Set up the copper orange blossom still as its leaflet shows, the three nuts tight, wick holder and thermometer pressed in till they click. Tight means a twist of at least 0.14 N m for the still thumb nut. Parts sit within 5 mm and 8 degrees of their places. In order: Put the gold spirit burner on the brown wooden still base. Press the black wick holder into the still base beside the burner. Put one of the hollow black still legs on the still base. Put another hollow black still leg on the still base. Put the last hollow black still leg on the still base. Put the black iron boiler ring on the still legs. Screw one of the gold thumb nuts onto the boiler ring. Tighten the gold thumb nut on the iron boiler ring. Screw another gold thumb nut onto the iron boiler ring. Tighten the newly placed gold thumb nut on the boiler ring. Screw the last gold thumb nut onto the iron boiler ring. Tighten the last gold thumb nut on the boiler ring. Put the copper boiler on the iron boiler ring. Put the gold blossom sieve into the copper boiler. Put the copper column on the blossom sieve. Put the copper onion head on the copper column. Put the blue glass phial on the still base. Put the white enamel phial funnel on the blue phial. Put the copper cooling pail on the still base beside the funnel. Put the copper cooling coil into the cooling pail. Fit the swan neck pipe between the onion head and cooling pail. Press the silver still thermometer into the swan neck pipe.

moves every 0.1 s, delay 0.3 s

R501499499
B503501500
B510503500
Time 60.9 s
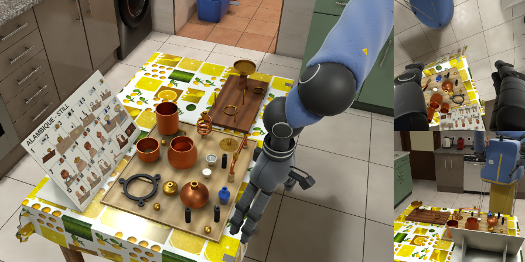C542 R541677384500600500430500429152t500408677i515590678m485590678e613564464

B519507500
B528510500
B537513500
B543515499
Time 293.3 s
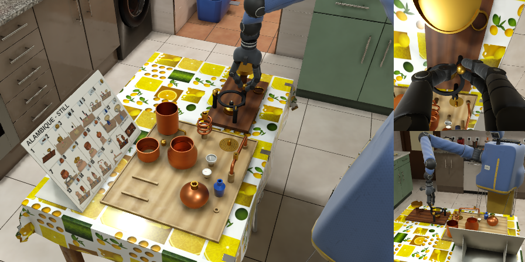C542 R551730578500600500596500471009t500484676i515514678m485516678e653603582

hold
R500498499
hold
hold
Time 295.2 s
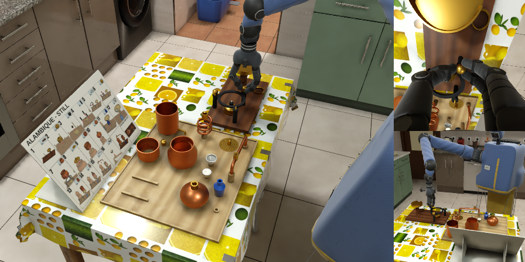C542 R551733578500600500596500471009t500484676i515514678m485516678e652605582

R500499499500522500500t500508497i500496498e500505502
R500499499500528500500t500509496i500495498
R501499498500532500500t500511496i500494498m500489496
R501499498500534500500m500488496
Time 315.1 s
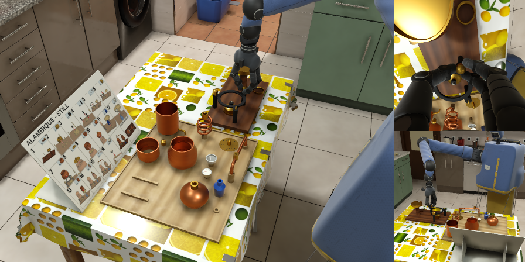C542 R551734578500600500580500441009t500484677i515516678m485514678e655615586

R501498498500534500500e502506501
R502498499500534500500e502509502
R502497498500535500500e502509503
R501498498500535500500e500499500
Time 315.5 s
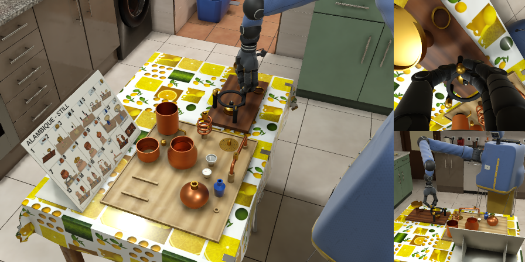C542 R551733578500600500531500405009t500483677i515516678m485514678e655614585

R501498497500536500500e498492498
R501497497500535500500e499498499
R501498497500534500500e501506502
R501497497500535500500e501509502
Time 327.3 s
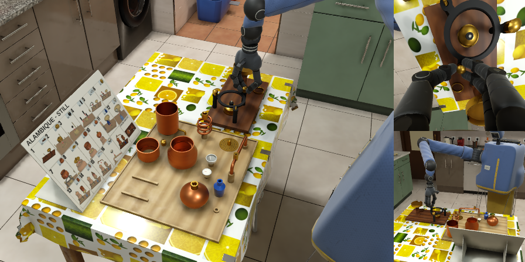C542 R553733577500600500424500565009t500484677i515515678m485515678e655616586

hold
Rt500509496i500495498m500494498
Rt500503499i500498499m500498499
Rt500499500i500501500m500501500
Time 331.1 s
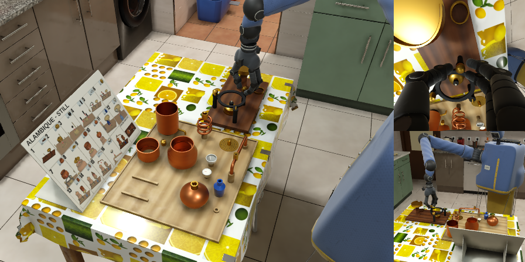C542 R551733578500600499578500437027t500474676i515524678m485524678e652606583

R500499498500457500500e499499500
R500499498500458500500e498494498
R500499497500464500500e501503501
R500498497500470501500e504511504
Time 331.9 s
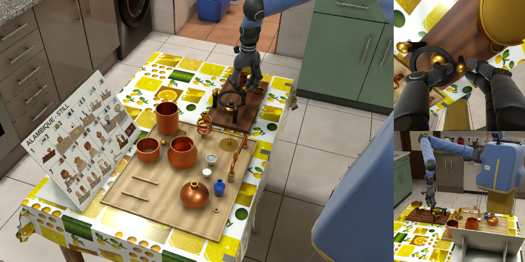C542 R551733577500600499587500549027t500474676i515524678m485524678e652606583

hold
hold
Rt500504500i500496500m500496500
Rt500505500i500495500
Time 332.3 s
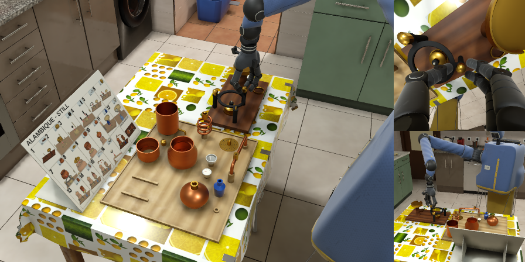C542 R551733577500600500581500558027t500474676i515524678m485524678e652606583

Rt500505500i500495500m500496500
Rt500505500i500495500m500496500
Rt500505500i500495500m500496500
Rt500505500i500495500m500496500
R500499499500501500500t500499500i500500499m500496500
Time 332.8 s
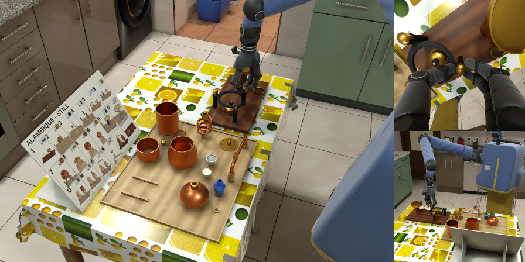C542 R551733577500600500581500558019t500479676i515520678m485521678e652606583

R500499499500504500500i500501499m500496500
R500499499500508500500t500502499i500498499m500500499
R500498499500513500500t500511497i500491498m500495498
R500498499500517500500t500517494i500487496m500490496
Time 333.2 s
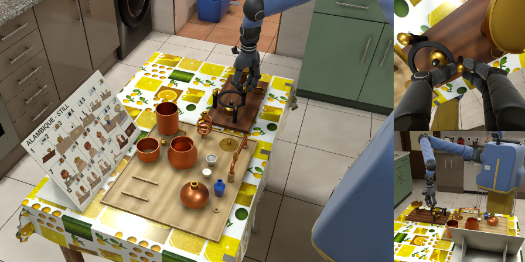C542 R551733577500600500582500557013t500482677i515518679m485516678e652606583

R500498499500522500500t500513495i500490497m500492497
R500498499500526500500t500514494i500489496m500492497e500505502
R501498500501527500500t500516493i500487495m500491496
R501498499501527500500t500518492i500486495m500489496
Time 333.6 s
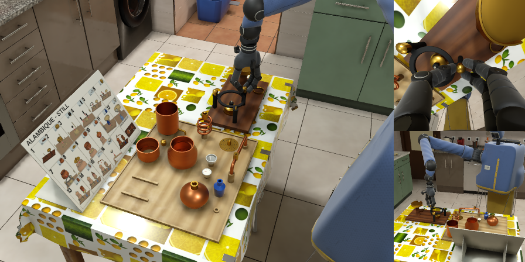C542 R551733577500600500591500541009t500483677i515516678m485514677e653608583

R501498499500528500500t500520491i500484494m500488496
R500498500500527500500t500521490i500484493m500488495
R500498500500527500500
R501498499500527500500e501505502
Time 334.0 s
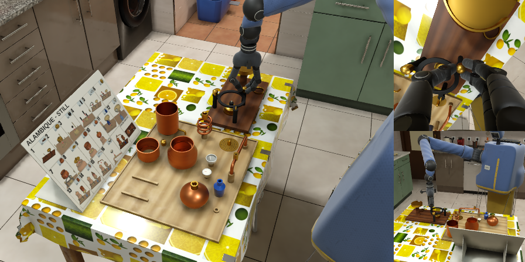C542 R551733577500600500600500501008t500484677i515515678m485513677e653610584

R501498499500528500500e500504501
R501498499500527500500
R501498499500527500500
R502498499500528500500
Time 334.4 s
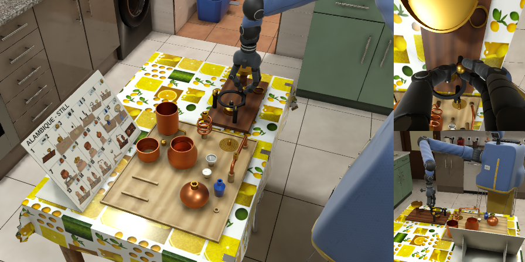C542 R551734578500600500592500460007t500484676i515515677m485512677e654613585

R502498499500527500500
R502498499500527499500e500505501
R502498498500527499500e499501500
R501498498500527500500e498491498
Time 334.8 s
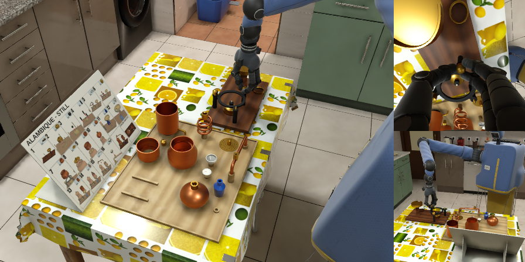C542 R551734578500600500567500426007t500484676i515514677m485512677e655616586

R502498498500527500500e499492498
R502497498500527500500e500501500
R502497498500527500500e502506502
R502498498500527500500e501507502
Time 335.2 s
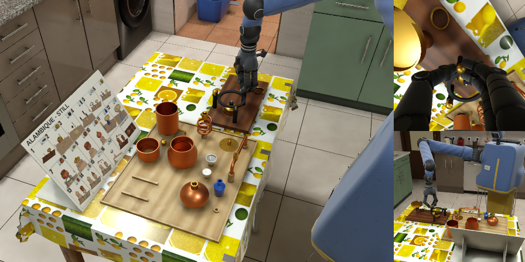C542 R551734578500600499530500405007t500484676i515514677m485512677e655614586

R501497497500528500500e501507502
R501497497500527500500e501507502
R501498497500527500500e498498499
R501497497500527500500e497490497
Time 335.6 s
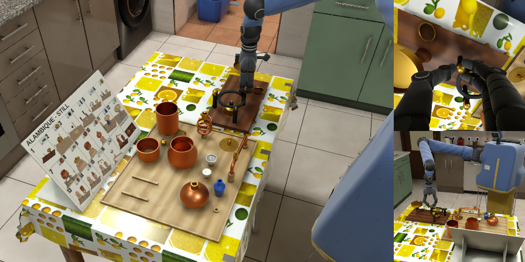C542 R552734578500600500489500401007t500484676i515514677m485513677e655615586

R501497497500523500500e498495498
R501498497500519500500
R501497497500514500500
R500497497500510500500
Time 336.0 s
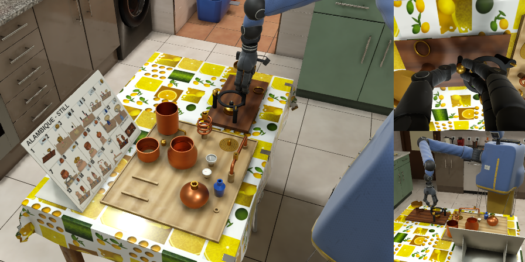C542 R552734578500600500449500414007t500484676i515514677m485513677e655614586

hold
R500497498500502500500
hold
hold
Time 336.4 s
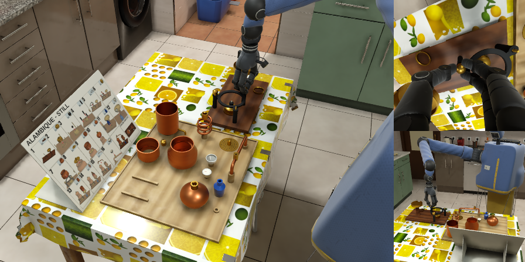C542 R552734578500600500431500428007t500484676i515514677m485513677e656614586

R500497497500506500500
R500497497500512500500
R500497497500514500500
R500497497500515500500
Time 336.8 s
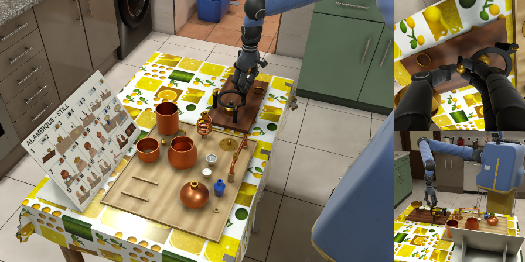C542 R552734578500600500429500429007t500484676i515514677m485513677e656615586

R500497497500515500500e499502500
R500497497500514500500
R500497497501509500500
hold
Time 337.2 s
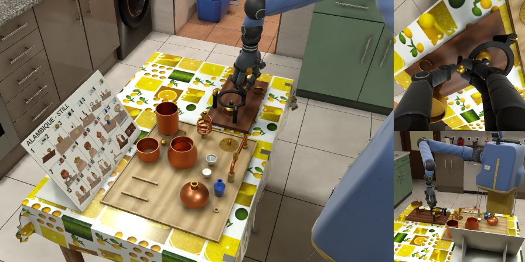C542 R553734578500600500416499445007t500484676i515514677m485514677e656616586

R499497498500500500500
hold
hold
R500497498500507500500
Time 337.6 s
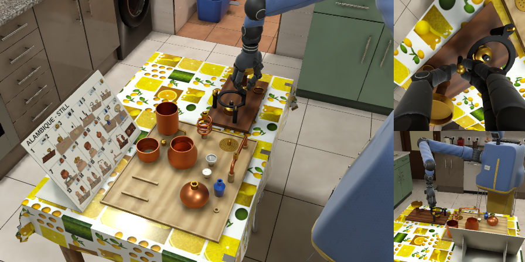C542 R553734578500600500410500457007t500484676i515514677m485514677e656616586

R500497498500513500500
R500498497500515500500e497495499
R500498497500515500500e496487497
R499498498500515500500e497493498
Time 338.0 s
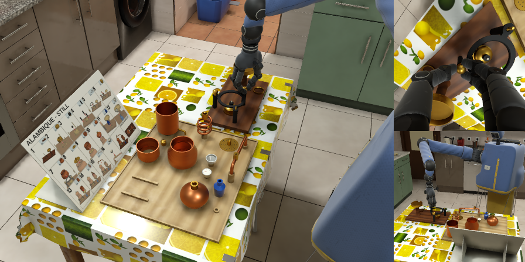C542 R553734578500600500408500461007t500484676i515514677m485514677e656617586

R499498498500515500500i500488495
R500497498500509500500
hold
hold
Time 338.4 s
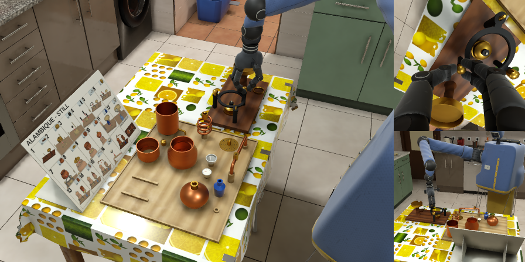C542 R553734577500600500402500480007t500484676i515512677m485515677e655613585

hold
hold
R499498499500507500500
R500498499500514500500
R500497499500515500500
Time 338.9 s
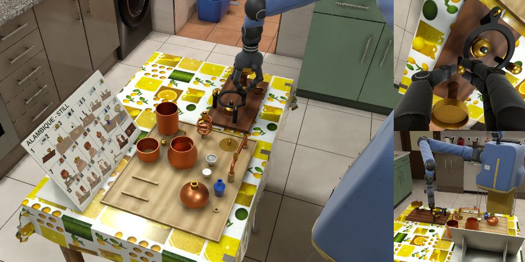C542 R553734577500600500400500490007t500485676i515512676m485516677e656613585

R500497499500516500500
R499497499500516500500
R499497499501514500500t500520490i500491496m500483494e499501500
R499497500501509500500
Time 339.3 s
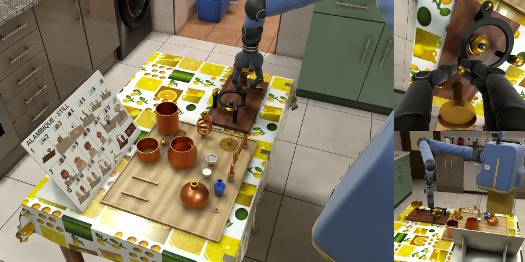C542 R553734577500600500400500509006t500485676i515511676m485516678e656615586

hold
Ri500494497m500481492
hold
hold
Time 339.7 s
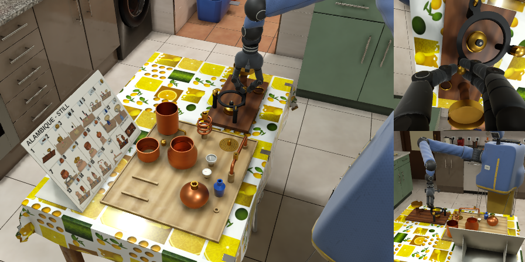C542 R553734576500600500403500524005t500485676i515509676m485517678e656615586

R499496501500507500500
R499496500500514500500
R499496500500516500500
R499496500500515500500
R500497500500516500500i500497498e500501500
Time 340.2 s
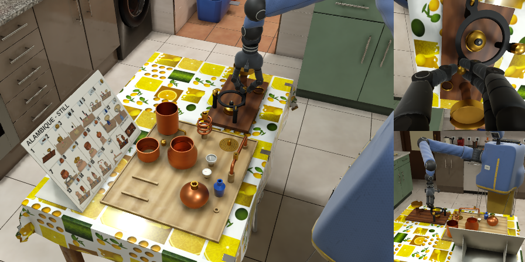C542 R553734576500600500404500529005t500485676i515509676m485517678e656616586

R500497500500515500500e499494498
R500497500500509500500e499495499
hold
R500497501i500499500m500480491
